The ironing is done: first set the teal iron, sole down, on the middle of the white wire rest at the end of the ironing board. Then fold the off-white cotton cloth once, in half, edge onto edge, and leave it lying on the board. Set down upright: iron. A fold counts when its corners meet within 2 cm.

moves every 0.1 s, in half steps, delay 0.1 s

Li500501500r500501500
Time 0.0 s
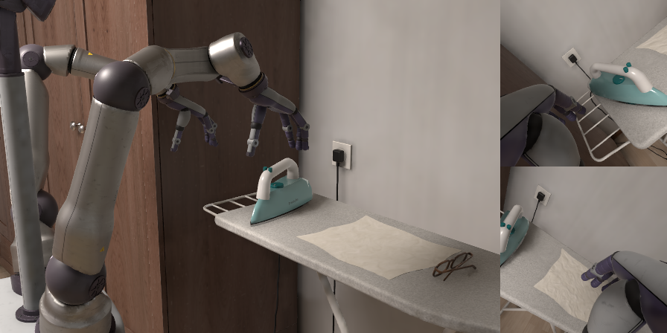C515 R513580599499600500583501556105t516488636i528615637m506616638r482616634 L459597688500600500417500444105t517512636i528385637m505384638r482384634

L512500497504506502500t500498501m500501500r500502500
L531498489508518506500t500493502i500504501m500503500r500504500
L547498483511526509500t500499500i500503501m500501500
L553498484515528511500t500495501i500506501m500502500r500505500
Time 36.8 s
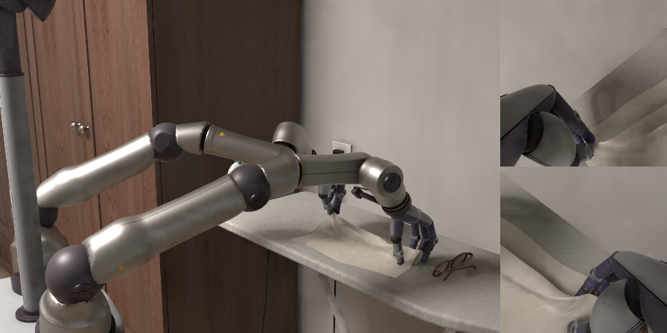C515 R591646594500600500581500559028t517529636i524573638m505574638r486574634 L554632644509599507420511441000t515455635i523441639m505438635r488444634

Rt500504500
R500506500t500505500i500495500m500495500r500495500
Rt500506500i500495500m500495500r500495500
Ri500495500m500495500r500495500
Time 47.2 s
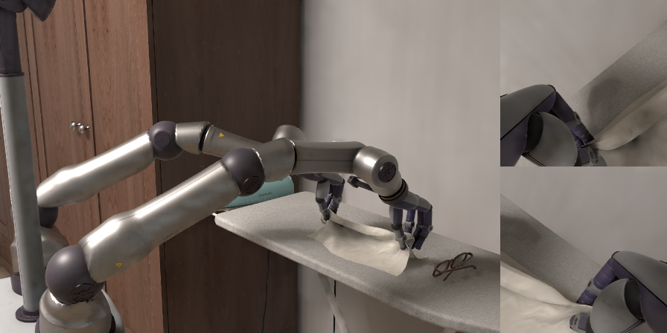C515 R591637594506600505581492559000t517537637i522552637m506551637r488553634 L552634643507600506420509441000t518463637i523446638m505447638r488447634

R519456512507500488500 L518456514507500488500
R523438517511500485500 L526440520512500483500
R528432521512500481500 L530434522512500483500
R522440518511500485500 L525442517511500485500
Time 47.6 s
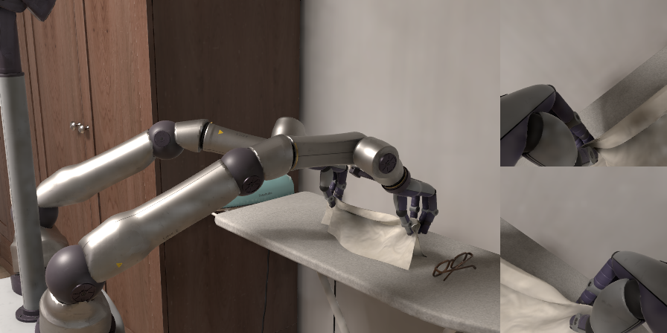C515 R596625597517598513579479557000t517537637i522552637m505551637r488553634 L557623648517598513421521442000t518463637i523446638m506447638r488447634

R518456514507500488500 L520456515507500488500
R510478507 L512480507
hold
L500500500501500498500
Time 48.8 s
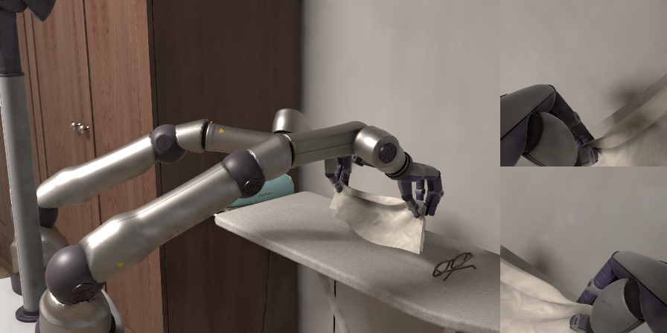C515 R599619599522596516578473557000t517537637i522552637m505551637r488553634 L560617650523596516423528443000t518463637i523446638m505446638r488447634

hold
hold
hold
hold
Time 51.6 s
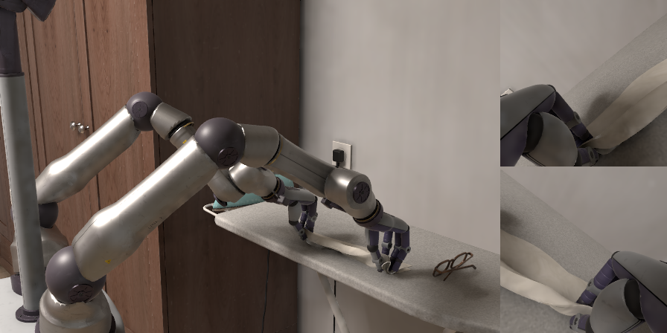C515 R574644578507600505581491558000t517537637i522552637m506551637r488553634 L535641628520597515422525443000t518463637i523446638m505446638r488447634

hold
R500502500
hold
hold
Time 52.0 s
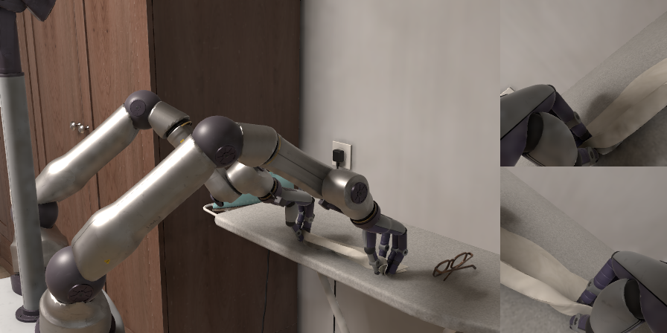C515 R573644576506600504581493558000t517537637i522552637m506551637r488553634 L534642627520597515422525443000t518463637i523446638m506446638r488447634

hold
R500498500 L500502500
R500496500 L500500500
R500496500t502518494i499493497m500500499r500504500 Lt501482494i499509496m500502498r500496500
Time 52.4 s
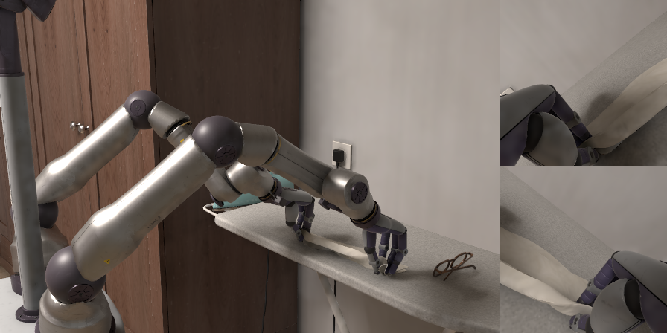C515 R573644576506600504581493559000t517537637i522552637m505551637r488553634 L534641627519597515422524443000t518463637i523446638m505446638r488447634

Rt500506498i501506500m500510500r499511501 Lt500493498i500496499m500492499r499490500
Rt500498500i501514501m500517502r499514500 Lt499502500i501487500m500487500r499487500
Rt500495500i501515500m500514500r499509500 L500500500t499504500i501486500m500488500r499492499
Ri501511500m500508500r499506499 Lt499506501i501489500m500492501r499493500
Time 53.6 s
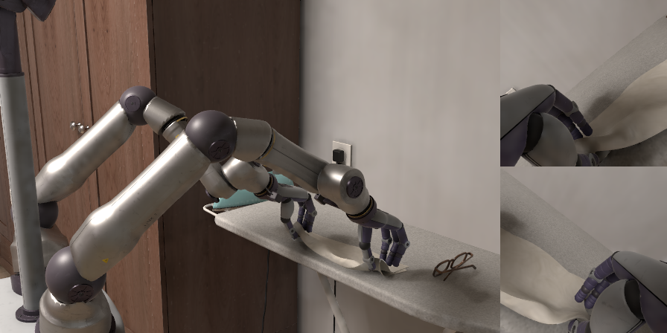C515 R569639574506600504581493558027t517529636i524573638m506574638r486574634 L530637624519597515422524443027t516470637i524427638m506426638r486426634

R484456471t500499500i500501500m500501500r500501500 L469456495m500499500
R496456463498500506500 L463456515497500503500i500499500
R512464457493500510500t500502500i500498500m500498500r500498500 L460462533495500507500t500499500r500502500
R525474452489498515500t500503500m500499500r500497500 L459472554494500508500t501494499i500503499m500502499r500504500
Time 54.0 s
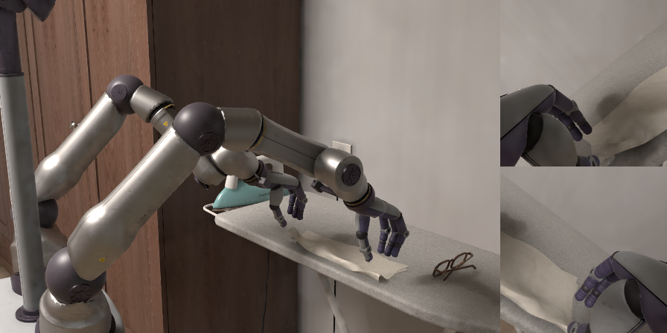C515 R568631567504600503581495558029t516528636i525574638m506575638r486575634 L523629626518597513421523443029t516472637i525425638m505425638r486425634

R531482453488498517500t500501500i500498500m500498500r500499500 L460482563493500510500t500497500i500502500m500503500r500503500
R529488463489500515500t500501500i500498500m500499500r500499500 L467488556492500509500t500498500m500501500
R520494474491500511500t500505499i500496499m500498499 L478492536495500507500t500495499i500503500m500502500
R510498487t500501500i500499500m500499500 L489496519498500504500t500499500i500501500m500501500
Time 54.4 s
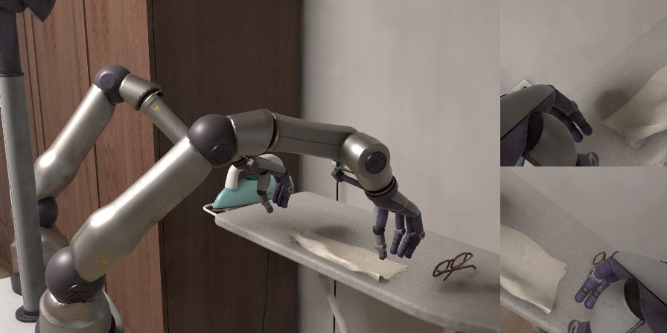C515 R574627558492600495580510559023t517532636i524571638m506572638r486573634 L515625638512599508420514442022t517467636i524428638m506428638r486428634

Rt500503500i500498500m500499500 Lt500502500
Rt500498501i500502501
R501500498i500502500
R499500502t500497500i500503500m500501500r500501500 L502500501t500503500i500497500m500497500r500497500
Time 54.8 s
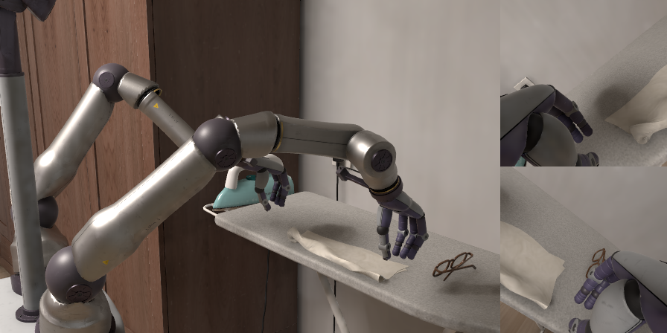C515 R574627557492599494580510559023t517532637i524571638m505571638r486572633 L514625638511599508420514442023t516469636i524429638m505428638r486428634

R499502517500496500500 L513502506
R497504536501490498500t500498500i500502500m500502500r500502500 L523504508t500503500i500497500m500497500r500497500
R497506547501488498500 L531504509t500503500i500497500m500497500r500497500
R496506550503486499500t500498500i500502500m500503500r500502500 L531502509501500498500t500503500m500497500
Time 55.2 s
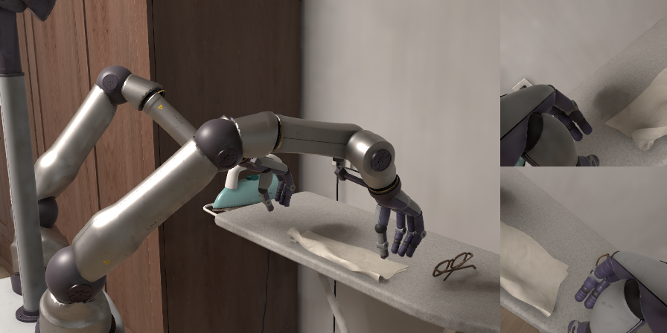C515 R574628562493600494577510563027t516530637i524573638m506573638r486574634 L518626639511599508420513442030t516471636i525425638m506425638r486425634

R496506549503486499500t500498500 L532506512t500505500i500496500m500496500r500496500
R495506548503486499500t500497500i500502500m500502500r500502500 L532504512501500498500t500503500
R496506550503486499500t500498500 L532506512501500498500t500505500i500495500m500495500r500495500
R496506549501486498500t500498500i500502500m500502500r500502500 L532504512t500503500i500498500m500498500r500497500
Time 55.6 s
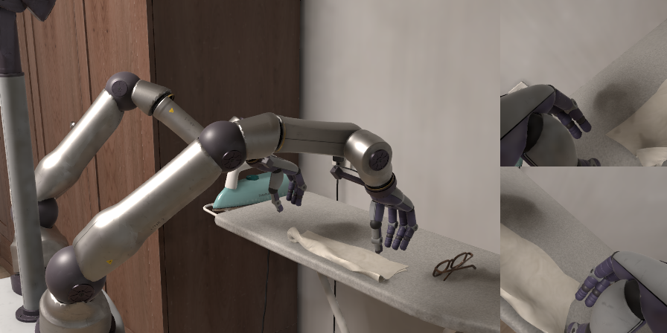C515 R573629573494600495570508571032t516527637i525576638m505576638r486576634 L525627642512599508420514442038t516476636i525421638m506421638r486420634

R496508550501486498500 L532506512501500498500t500506500i500495500m500495500r500495500
R496508550503486497500t500498500i500502500m500502500r500502500 L533506510t500503500i500498500m500498500r500498500
R495510552503486497500r500502500 L535510511501500498500t500506500i501495500m500495500r500495500
R496514555503486499500t500497500i500502500m500502500r500502500 L535512511502500496500t500502500i500498500m500498500r500498500
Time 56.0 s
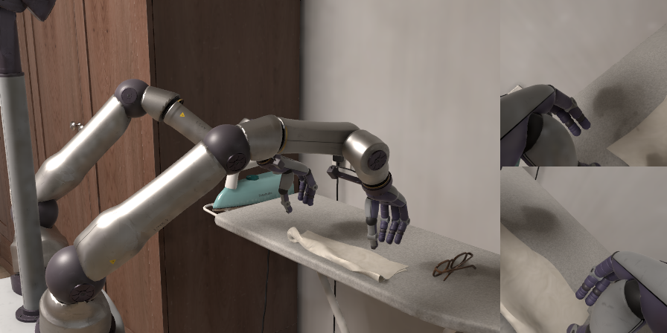C515 R572631585497600496561505579036t516525637i525578638m505578638r486579634 L533628645512599509420515442049t516482636i525416638m506415638r485415634

R497518553503486499500 L534516513t501505500i500495500m500495500r500495500
R495524552501486498500 L534524513t501502500i500498500m500498500r500498500
R495532548501490498500 L531532509t500503500i500497500m500497500r500497500
R498538540501492498500 L527538507503500499500
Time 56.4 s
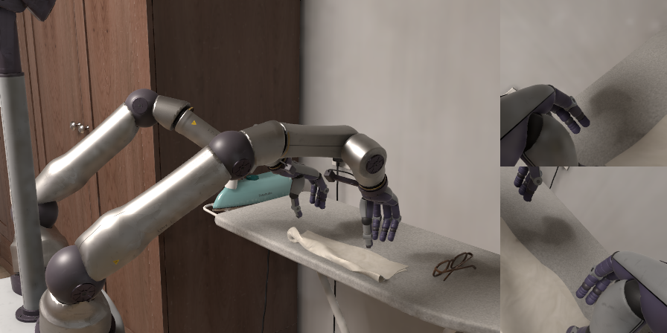C515 R571637597498600496554504584040t516523637i525579638m505580638r486580634 L540633647513599509420516442057t517485636i526412638m506412638r485411634

R497536532503492499500 L521534507
R498530525 L517530507
R499516513500498500500 L507518503
hold
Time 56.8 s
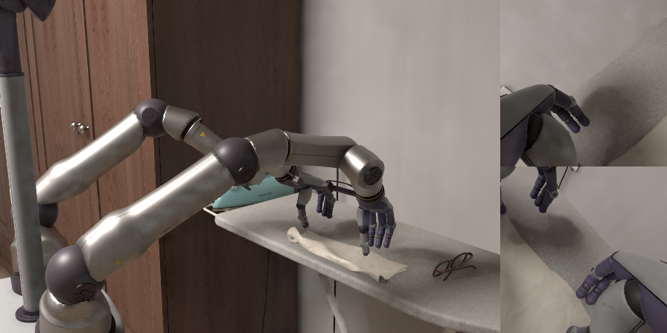C515 R570643602498600497550504586040t516523637i525579638m506580638r486580634 L544640648514599510420517442059t516486636i526411638m505410638r485410634

hold
R500500500
R500502500
R502510501503500499500 L500508500
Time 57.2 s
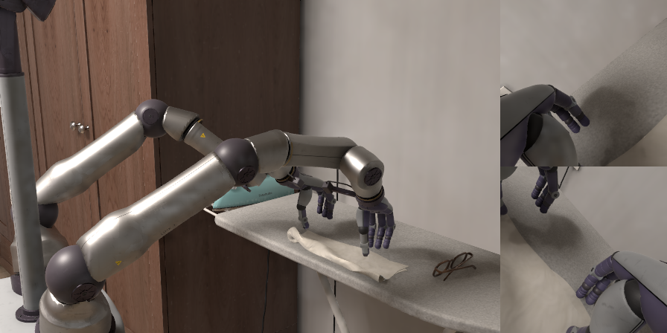C515 R570643602498600497550504586040t516523637i525579638m505580638r486580634 L544639648514598511420517442059t516486636i526411638m505410638r485410634

R504516502 L502518501
R502514501503500499500 L502516501
R500508500 L500508500
R501504498 L500506500
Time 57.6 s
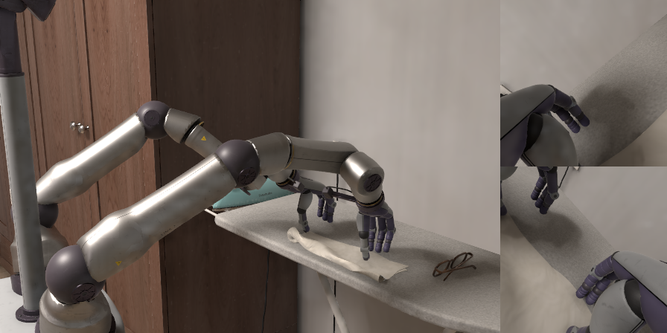C515 R571646602499600499550502587040t516523637i525579638m506580638r486580634 L544642648514598511420517442059t516486636i526411638m505410638r485410634

R500504500
R500504500 L500506500
R500506500
Rt501500500 Lt500500501
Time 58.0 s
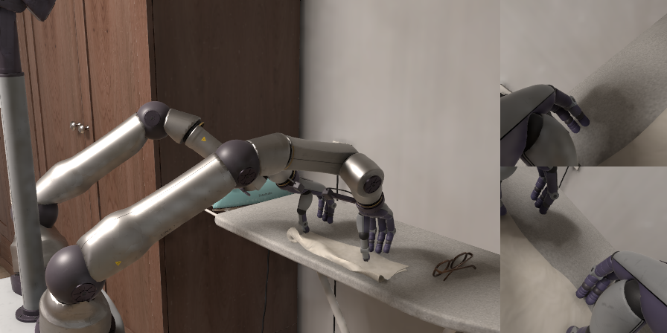C515 R571646602499600499550501587040t516523637i525579638m506580638r486580634 L544642648514599510420517442059t516486636i526411638m506410638r485410634

hold
hold
hold
Rt501498501i500503500m500502500r500502500 L500506500
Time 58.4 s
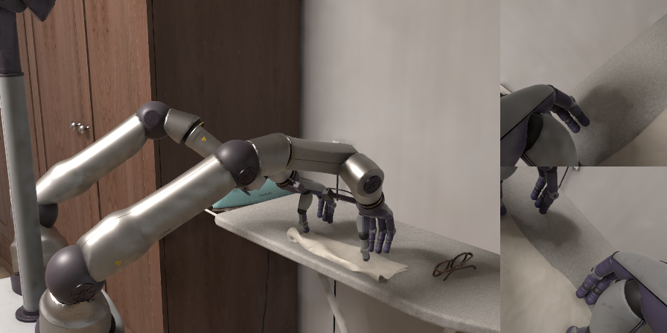C515 R571646602499600499550501587040t516523637i525579638m505580638r486580634 L544642648514599510420517442059t516486637i526411638m505410638r485410634

R499506497 L498506495t501501500
R497506497t501495501i501506500m500504500r500504500 L495506491t501502500
R498506495t501494500 L494506489
R498504495t501491500i501506499m500504500r500504500 L494506489
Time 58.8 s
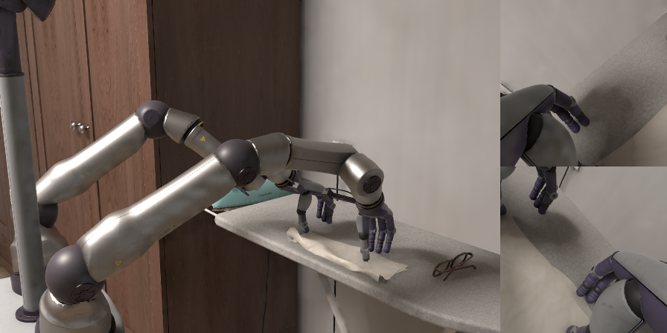C515 R571646602499600499550502587044t517523637i525584638m506583638r485584634 L543642647514599510420517442056t516484637i526411638m506410638r485410634

R496504494t501491500 L493506486t501505500
Rt500490500i501505500m500503500r500504500 L493506486t502506500
R498506495t500492500i500501501 L495506487t502507500
Rt500493500i500499501 L496506489t502508500
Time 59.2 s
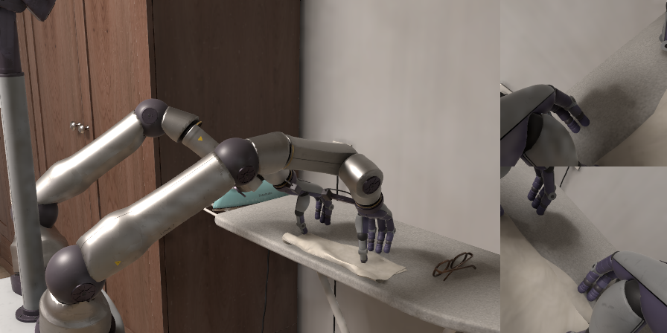C515 R570646601499600499550502587056t517515637i526589638m506587638r485588634 L542643645514598510420517442056t516483636i526411638m506410638r485410634

R499504497m500501500 Lt502508500
Lt502508501
Rt500499500i500499500m500499500r500498500 Lt502508501
Rt500507500i500497500m500498500r500495500
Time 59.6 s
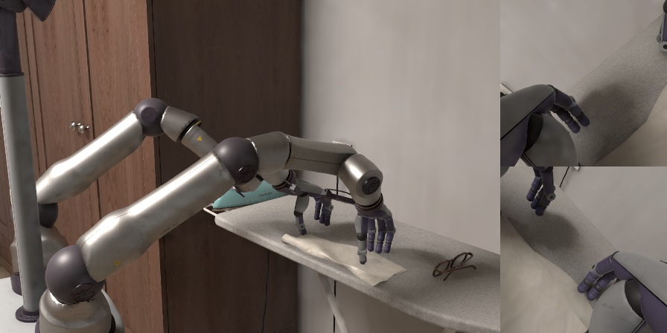C515 R570646601499600499550501586060t517512637i526589638m506588638r485588634 L541642644514598510420517442058t516485637i526411638m506410638r485410634

Rt500511499i500495499m500497499 Lt502508500
Rt500512499 Lt502508500
Ri500495500m500497500r500497500 Lt502508500
R500504500t500504500r500497500
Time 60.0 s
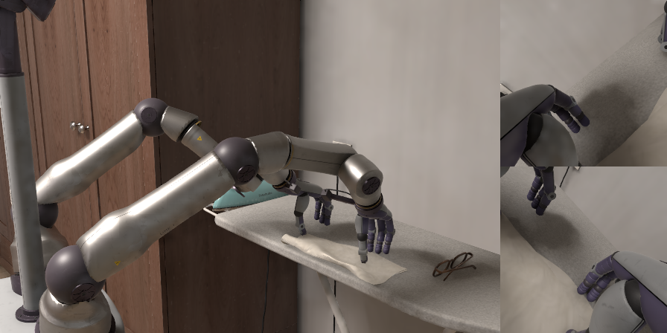C515 R570646601499600499550502587048t517520636i526585638m505584637r485583634 L541642644514599510420517442059t516486637i526411638m506410638r485410634

Rr500497500 Lt503508500
Rm500498500r500497500
Rt500501500r500497500
Rt500499500i500499500m500501500r500501500 L498506495
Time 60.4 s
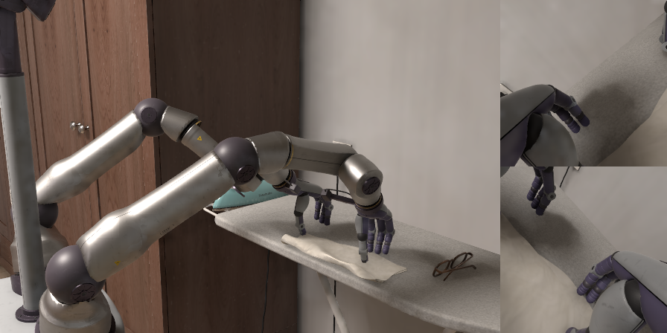C515 R570646601499600499550501587046t517521636i525584638m505582637r486579634 L541642644514599510420517442060t517487637i526411638m506410638r485410634

R502504501t500496500i500502500m500504500r499506500 L497506492
Rt500493500i500504500m500507500r499510500 L498506490t502507500
Rt500497500i500501500m500502500r500505500 L498506490
R501504503t500492500i501507500m500505500r499507500 L496506489
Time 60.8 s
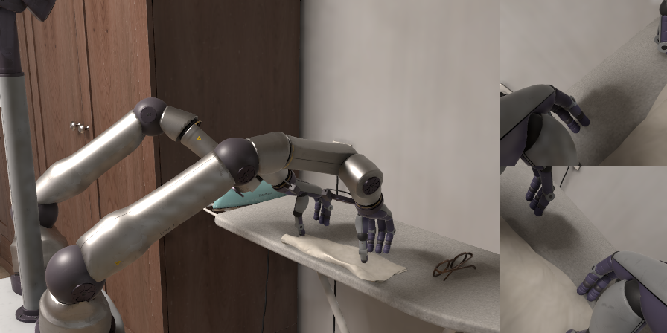C515 R570646601499600499550501587053t517517636i526585638m506587637r485587634 L541642643514599510420517442061t517488637i526411638m506410638r485410634

Rt500492501i501508500 L495506491t502505500
R501504503t499492501i501508500 L498506490t501505500
Ri501506500r500501500 L498506490
Ri500501500
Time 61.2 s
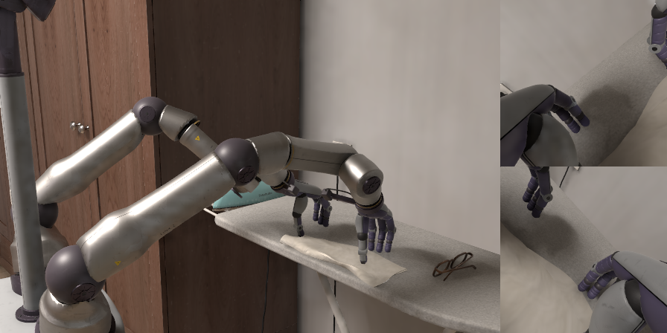C515 R570646601499600499550502587064t516511637i526593638m505591637r485592634 L540642641514599510420517442061t516488637i526411638m506410638r485410634

Ri500498500 Lt502504500
Rt500497500i500497500 L499506497
hold
Rr500499500 Lt502503501
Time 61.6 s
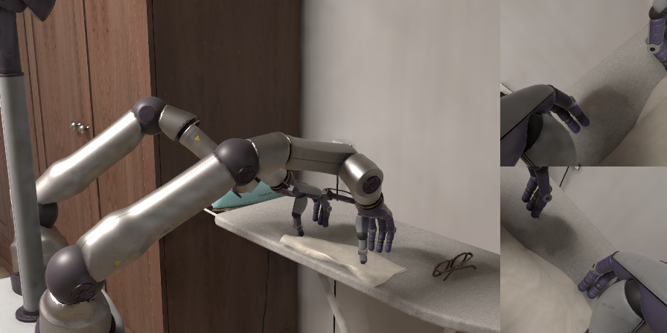C515 R570646601499600498550502586064t516511637i526591638m506591637r485592634 L540642641514599510420517442060t516488637i526411638m505410638r485410634

Rt500504500i500497500m500499500r501494500 L498506495
Rt500506499i500496500m500498500 L496506489
L494506489t502504500
Rm500498500r500497500 L496506489
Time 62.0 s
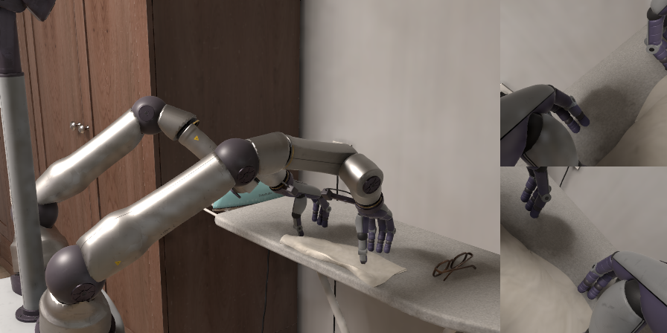C515 R570646601499600498550502586059t516513637i526588638m505589637r485586634 L539642640514599510420517443058t516486637i526411638m505410638r485410634

Rt500503500i500498500m500498500r500497500 L496506489
Rm500498500 L495506487t502506500
Rr500498500
Rt500502500
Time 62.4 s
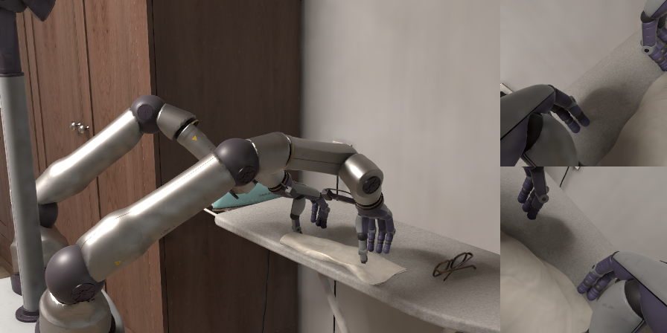C515 R570646601499600498550502587056t516514637i526587638m506587637r485583634 L538642638514598510420517442059t516486637i526411638m506410638r485410634

Rm500499500
Rr500499500
Rt500501500
L502506501
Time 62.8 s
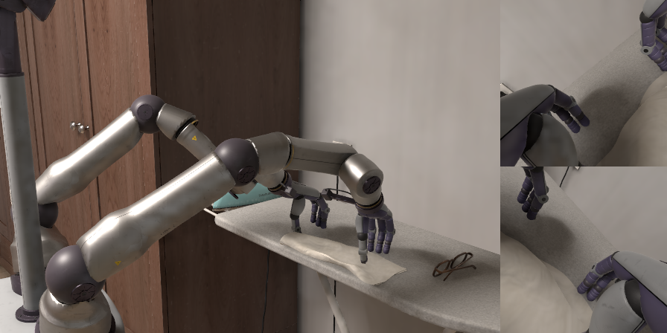C515 R570646601499600498550502587056t516514637i526587638m506586637r485582634 L538642638514599510420517442059t516486637i526411638m505410638r485410634

L504506506t503506500
L507506509
L507506509
L507506509t501502500
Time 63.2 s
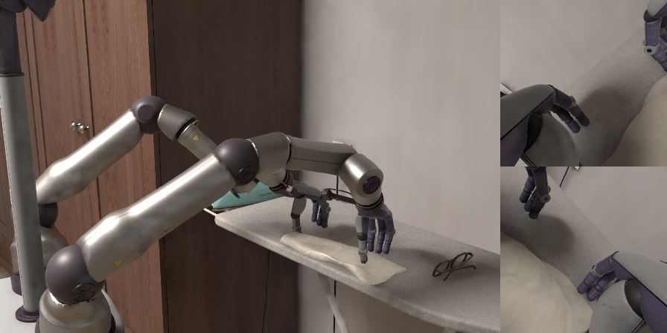C515 R570646601499600498550502586056t516514637i526587638m505586637r485582634 L539642640513599510420517442064t518492637i526411638m506410638r485410634

L506506511t500499500
L505506509t499496500
Lt498494500
Lt497492500
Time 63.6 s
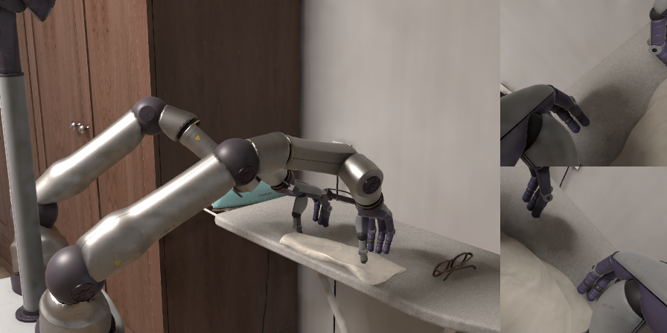C515 R570646601499600498550502587056t516514637i526587638m505586637r485582634 L540642641513599510420517442066t519494637i526411638m506410638r485410634

Lt497492500
Lt498492500
Lt498493500
Lt499494500
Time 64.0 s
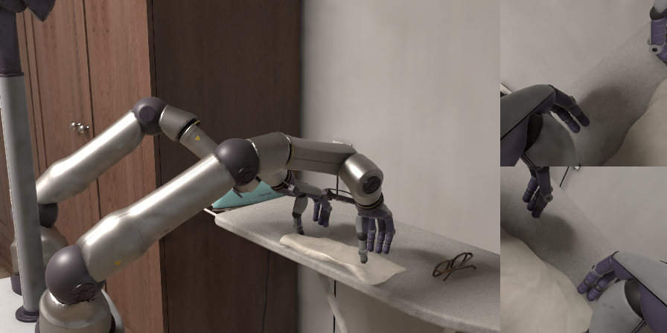C515 R570646601499600498550502587056t516514637i526587638m506586637r485582634 L540642641513599510420517442060t516487637i526411638m506410638r485410634

hold
hold
R500498500 L502498501
R500492500t500502500r500504500 L502492501
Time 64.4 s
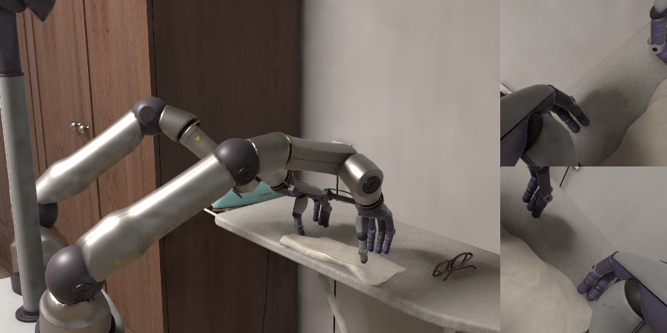C515 R570646601499600498550502587056t516514637i526587638m506586637r485582634 L540642641513599510420517442057t516485637i526411638m506410638r485410634

R498478506497498501500m500501500r500506500 L502484501501502498500t500499500
R491470511495496502500t500503500i500498500m500499500r500503500 L504480500501506498500t501502500
R481472524489490504500t500504500r500496500 L509480500500516500500t501503500
R471480536484484506500t500502500r500498500 L514480497500526500500
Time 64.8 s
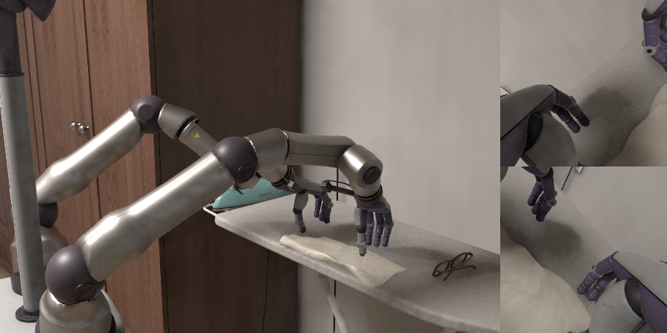C515 R568641604498600494547506588051t517518637i526585638m505586637r485585634 L541639641514598510417517447058t517485637i526411638m506410638r485410634

R464488543481482509500t500503500i500498500r500499500 L516480498500530500500t500502500
R463492541481484509500t500508500i500495500m500498500r500499500 L514482497500530500500
R467502531486486507500t500499500i500499500m500501500r500499500 L512486498498526499500
R473510523489490506500t500505500i500497500m500498500 L510486498498520499500
